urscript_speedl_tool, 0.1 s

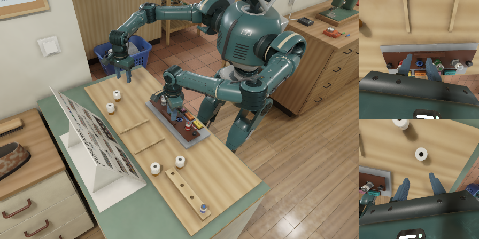R -232 747 972, 0 100 0, -88 0 47, 51. L 5 767 757, 0 100 1, -37 -1 93, 37. Base. Camera 873, 4 73 69, 100 -5 0

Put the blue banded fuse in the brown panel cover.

speedl(in_tool([0.110, 0.016, 0.014, -0.01, 0.03, -1.64]), a=5) # right
rq_move(137) # right
speedl(in_tool([0.014, -0.236, 0.000, 0.00, 0.00, 0.00]), a=5) # left
rq_move(170) # left
set_base([0.000, 0.000, 0.00])
